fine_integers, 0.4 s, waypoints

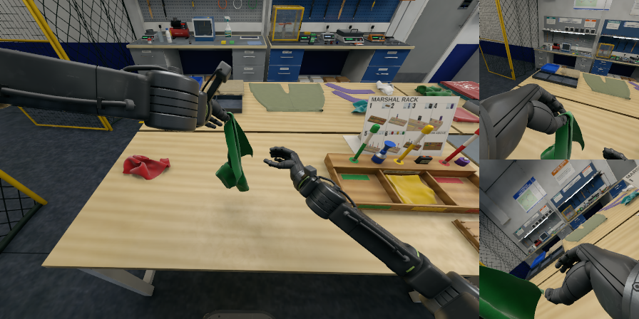R 532 -98 253, 46 88 -14, 89 -47 0, 38, tips 13 14 104, 18 65 105, 3 64 105, -11 65 102, -23 67 91. L 510 33 407, 40 -59 -70, -83 -56 0, 0, tips 13 -37 103, 18 -47 105, 3 -47 104, -11 -43 102, -23 -45 92. Base. Head 0 45. Camera 134 -1 636, 71 0 -71, 0 -100 0
53244,-9766,25298,-16816,-10133,-14614,3801,1263,1387,10424,1764,6468,10519,339,6428,10500,-1053,6504,10225,-2321,6682,9150,51010,3313,40652,23015,-12184,9579,0,1340,-3703,10255,1820,-4711,10471,342,-4703,10387,-1058,-4341,10219,-2331,-4510,9194,0,0,0,-7,7855

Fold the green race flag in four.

54691,-6608,25082,-16820,-10130,-14609,3799,1258,1354,10424,1766,6454,10517,337,6423,10503,-1072,6540,10220,-2317,6669,9151,51026,3324,40645,23013,-12183,9577,0,1416,-4286,10027,1741,-4288,10360,354,-4706,10429,-1058,-4337,10221,-2314,-4594,9194,-2,3,-2,-5,7855
